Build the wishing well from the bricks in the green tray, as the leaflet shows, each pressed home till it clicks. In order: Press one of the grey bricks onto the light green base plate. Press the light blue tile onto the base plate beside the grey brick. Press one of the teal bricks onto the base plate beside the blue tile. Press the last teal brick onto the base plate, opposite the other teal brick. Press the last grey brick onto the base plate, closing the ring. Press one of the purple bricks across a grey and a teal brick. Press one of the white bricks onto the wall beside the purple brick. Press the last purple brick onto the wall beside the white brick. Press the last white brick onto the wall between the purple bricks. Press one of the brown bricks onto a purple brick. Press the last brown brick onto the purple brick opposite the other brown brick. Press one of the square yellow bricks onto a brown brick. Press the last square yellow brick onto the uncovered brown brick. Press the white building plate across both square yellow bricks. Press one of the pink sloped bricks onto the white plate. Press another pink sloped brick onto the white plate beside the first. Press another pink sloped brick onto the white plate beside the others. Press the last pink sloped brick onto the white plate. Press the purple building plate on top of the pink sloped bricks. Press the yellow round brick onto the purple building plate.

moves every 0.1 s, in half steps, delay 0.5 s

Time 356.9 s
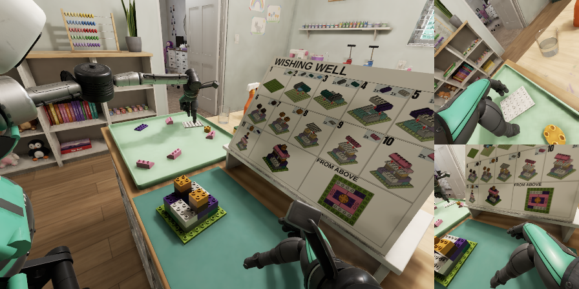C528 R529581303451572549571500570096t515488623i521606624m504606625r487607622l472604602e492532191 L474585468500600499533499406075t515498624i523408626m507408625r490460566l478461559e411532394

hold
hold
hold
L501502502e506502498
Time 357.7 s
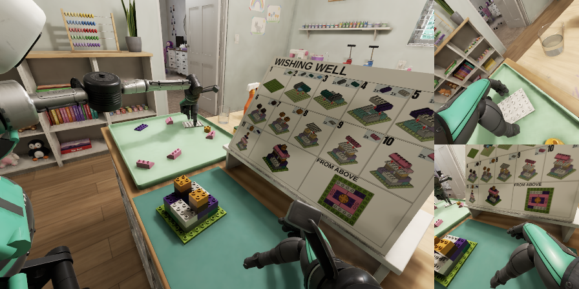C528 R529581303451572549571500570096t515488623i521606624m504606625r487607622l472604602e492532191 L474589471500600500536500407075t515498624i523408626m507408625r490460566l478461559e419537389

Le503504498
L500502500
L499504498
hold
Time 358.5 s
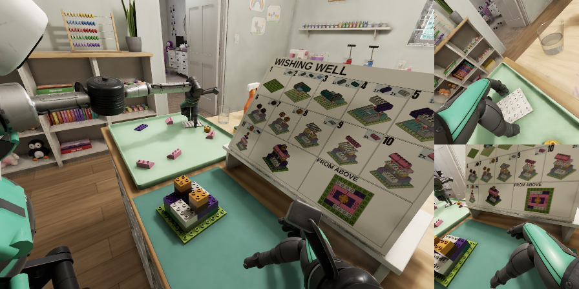C528 R529581303451572550571500570096t515488623i521606624m504606625r487607622l472604602e492533191 L474592471500600500536500407075t515498624i523408626m507408625r490460566l478461559e421540387

L499502498
hold
L500500500
hold
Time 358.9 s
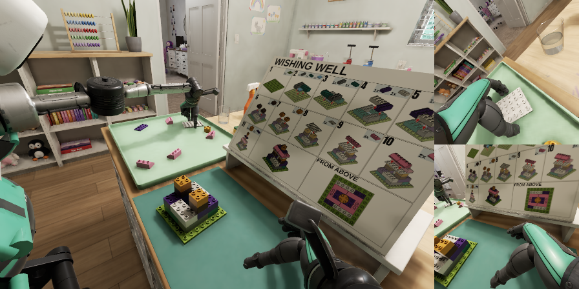C528 R529581303451572549571500570096t515488623i521606624m504606625r487607622l472604602e492533191 L474593471500600500536500407075t515498624i523408626m507408625r490460566l478461559e421540388

L500500500
hold
Lm499501500
hold
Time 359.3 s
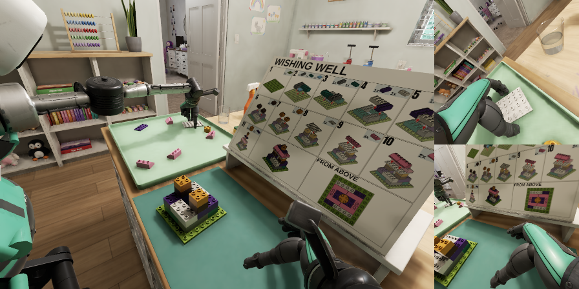C528 R529581303451572549571500570096t515488623i521606624m504606625r487607622l472604602e492533191 L474593471500600501536501407075t515498624i523408626m507408625r490460566l478461559e421540388

Lt500497500i500502500m500504500
Lt500495500i500504500m500505500
L499500498503500500500
Lt500495500i500504500m500505500
Lt500495500i500504500m500505500
L500500500i500504500m500505500
Lt500495500i500504500m500505500
Lt500495500i500504500m501500500
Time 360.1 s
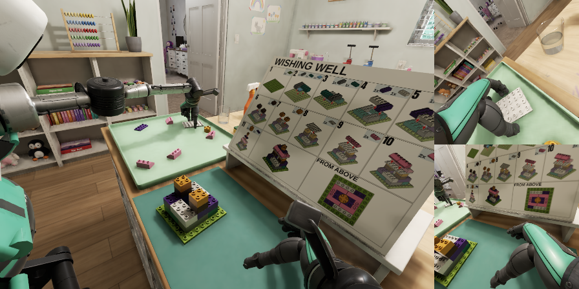C528 R529581303451572549571500570096t515488623i521606624m504606625r487607622l472604602e492533191 L474593471500600501536501407069t515495624i523411626m506411625r490460566l478461559e420540389

Lt501500500i500504500m500499500
Lt500497500i500500499m500502500
Lt501492500i500502500m500504500r500500498l501499498
Lt500491500r500500497
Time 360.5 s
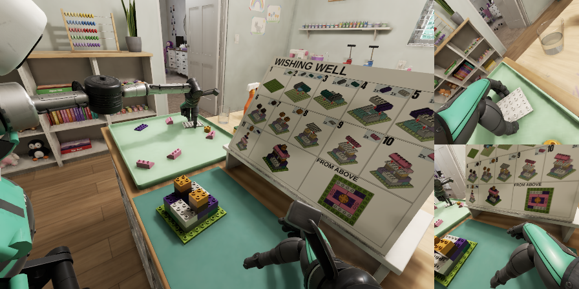C528 R529581303451572550571500570096t515488623i521606624m504606625r487607622l472604602e492533191 L474593471500600502536501407062t515492624i523415626m506416625r490460566l478461559e419539390

Li500503500m500504499l501499497
Lt500492500i500504500r500500497
Lr500500497l500500498
Ll500500498
Lr500500497l500500498
hold
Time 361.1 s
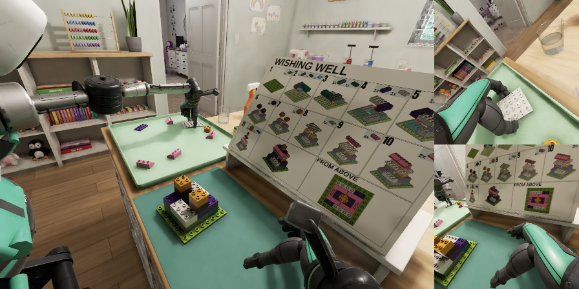C528 R529581303451572550571500570096t515488623i521606624m504606625r487607622l472604602e492533191 L474592471500600502535502407058t515491624i524417626m506417625r490460564l479460557e419539390

L500500500
L500496500m500503500r499499499l500499499
L498490501
L498486501t501492500i500504500m500504500
L500484500t501493500i500504500m500505500r500499499
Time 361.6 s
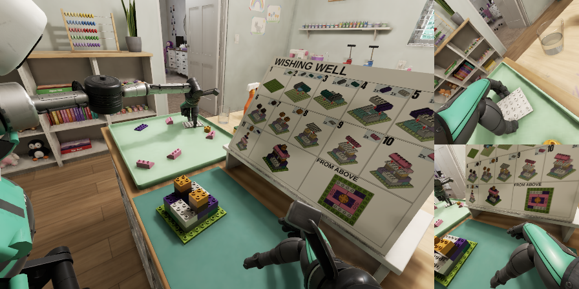C528 R529581303451572550571500570096t515488623i521606624m504606625r487607622l472604602e492533191 L474592471500600502535502407058t515491624i524418626m506418625r491460560l479460554e419539389

L500482500t500493499i500505499m500506499
L499480498t500493499i500505500m500506500r500499498l500500499
L500504500t499498500i500505500m500503501r500501508l500502507
Lt500498500i500504500m500503501
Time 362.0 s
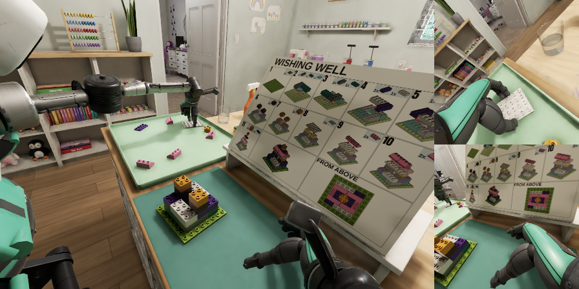C528 R529581303451572549571500570096t515488623i521606624m504606625r487607622l472604602e492533191 L474591471500600502536502407050t515485624i524420626m506420625r490459559l479459553e419539390

Lt500498500i500505500m500504500r500501507
Lt500497500i500505500m500505500
Lt500497500i500504500m500505500
Li500505500m500505500
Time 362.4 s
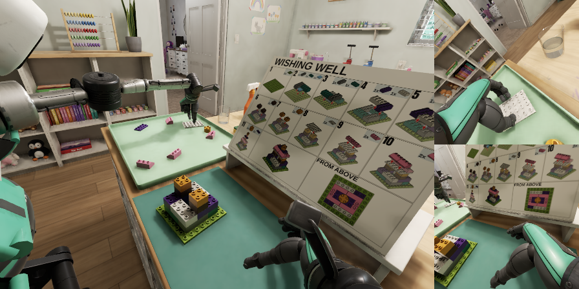C528 R529581303451572550571500570096t515488623i521606624m504606625r487607622l472604602e492533191 L474588471500600502536502407035t515477624i524426625m506427625r490459559l478460554e418537390

Lt500497500i500505500m500505500
Lm500505500
Lt500497500i500505500m500505500
L500494500t500497500i500505500m500505500
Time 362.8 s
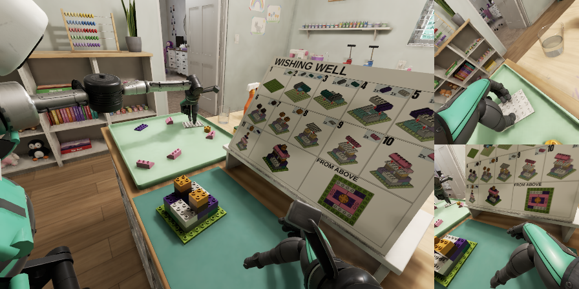C528 R529581303451572549571500570096t515488623i521606624m504606625r487607622l472604602e492533191 L474589471500600502535502407028t515475624i524432625m506432625r490460566l478461560e419538390

L500490500497498500500t500497500i500505500m500505500
L499490498t500496500i500505500m500505500
Li500505500m500505500
Lt499496500i500505500m500505500
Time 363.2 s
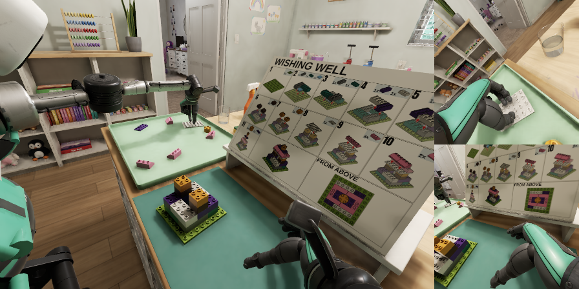C528 R529581303451572549571500570096t515488623i521606624m504606625r487607622l472604602e492533191 L474590471500600502535502407019t515472624i524437625m506438625r490460566l478461560e419538390

Lt499496500i500505500m500505500
Lt500496500i500505500
Lt500499501i500500501m500503499
Lt500512503i501484504m499508491
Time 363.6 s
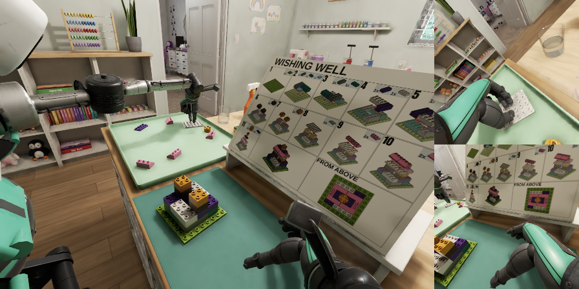C528 R529582303451572550571500570096t515488623i521606624m504606625r487607622l472604602e492533191 L474588471500600500536500407010t516469624i524443626m506444625r490460566l478461560e421538388

Lt500526503i498464503m499513473
Lt500539499i494458499m499508458
Lt501534497i492464495m501500461
Lt501523496i494478495m501496479
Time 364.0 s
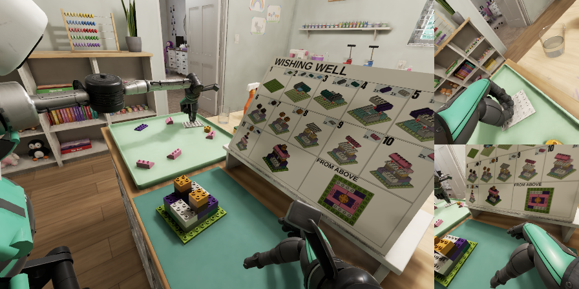C528 R529581303451572549571500570096t515488623i521606624m504606625r487607622l472604602e492533191 L474588471500600500536500407000t515464624i524448626m506449625r490460566l478461560e421538388

Lt500512497i496486496
Lm500498497
hold
Lt500491501i500506501
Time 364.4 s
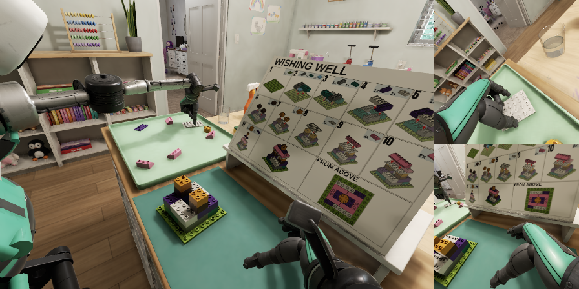C528 R529581303451572549571500570096t515488623i521606624m504606625r487607622l472604602e492533191 L474588471500600500536500407050t515500626i519408628m505461583r490460566l478461560e421538388

Li500512501
Lt500491501i500511501
Lt500494500
Lt500495501i500503501
